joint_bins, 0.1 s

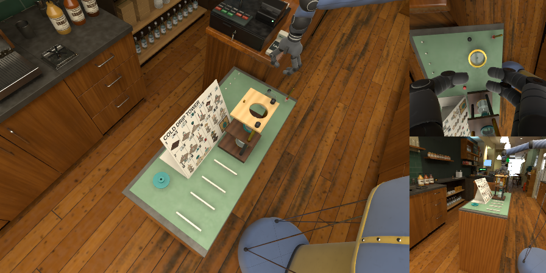R joints 117 65 -134 98 -73 11 -52, 670 -602 1121, -9 1 -100, -99 15 9, 35, tips 0 -29 159, 15 28 160, -15 28 160. Torso joints 927. Base. Camera 583 354 1910, 21 -43 -88, -83 -56 8

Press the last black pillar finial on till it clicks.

123 129 128 120 132 127 122 59 128 128 128 128 128 128 128 128 128 128 128 128 128
